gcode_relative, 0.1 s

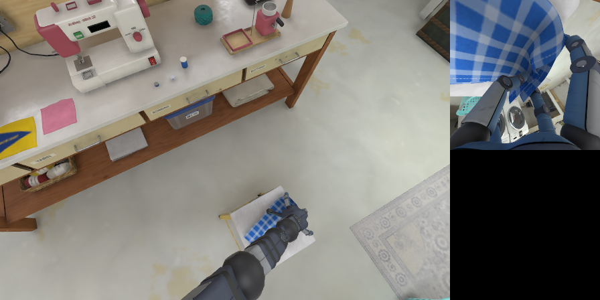R 507 -135 723, 52 -14 -84, 81 -23 54, 0, tips 0 -6 148, 89 0 145, 0 10 150, -89 0 145. Base. Camera 239 40 1618, 25 26 -93, 72 -69 0

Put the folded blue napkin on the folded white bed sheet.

G91 G1 X0.0 Y0.0 Z0.0 A0.0 B0.0 C0.0 S0.4
